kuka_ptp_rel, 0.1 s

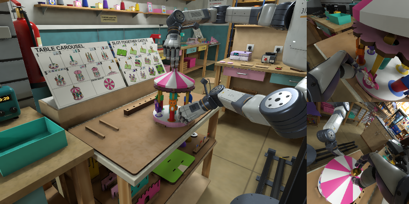R joints 98 61 -103 95 123 -60 -55, 533 -251 297, 0 0 -100, 20 98 0, 35, tips 15 22 124, 24 72 125, 6 72 125, -10 40 66, -22 39 59. L joints 47 4 -95 83 -3 -66 133, 502 -163 50, 20 -55 -81, -94 -34 -1, 0, tips 9 -52 121, 19 -44 123, 6 -46 63, -10 -43 56, -22 -42 51. Torso joints 803. Base. Camera 658 624 471, -2 -92 -39, -100 2 0

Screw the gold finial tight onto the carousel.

R: PTP_REL {A1 -1.11, A2 -3.49, A3 1.22, A4 -4.61, A5 1.16, A6 -7.78, A7 -10.36}
L: PTP_REL {A1 -0.06, A2 -0.03, A3 -0.04, A4 -0.06, A5 -0.10, A6 0.01, A7 0.06}
